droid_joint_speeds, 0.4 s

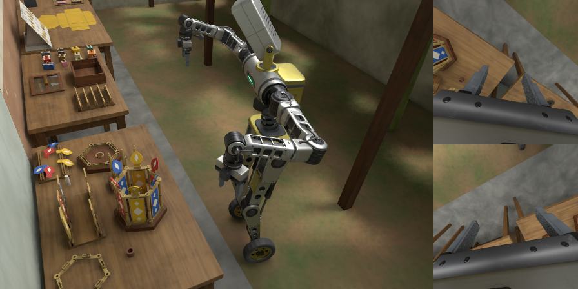R joints 55 84 -31 107 94 -114 22, 343 -437 396, 0 0 -100, 0 100 0, 110. L joints 88 93 -75 97 92 -103 38, 334 519 354, 0 0 -100, -56 83 0, 66. Torso joints 479. Base. Camera 609 1309 1233, -20 -75 -63, -97 22 5

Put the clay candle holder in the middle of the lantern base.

[0.01, -0.02, 0.00, -0.01, -0.01, -0.01, 0.00, 0.00, 0.00, 0.01, 0.00, 0.00, 0.00, 0.00, 0.00, 0.40, 0.000, 0.000, 0.000, -0.294]
